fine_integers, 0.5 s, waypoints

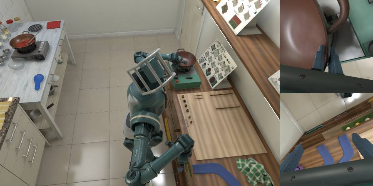R 271 -365 297, 0 0 -100, 0 100 0, 110. L 246 590 151, 26 45 -85, -42 -74 -52, 10. Base. Camera 139 -852 1390, -12 65 -75, 99 16 -1
27104,-36502,29694,1,-31408,9,11000,24591,59003,15119,-25189,6654,-1854,1002,0,0,0

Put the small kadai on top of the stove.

27074,-36566,29691,-5,-31412,-2,11000,24452,58958,15378,-25119,6602,-1943,627,1,-27,-5
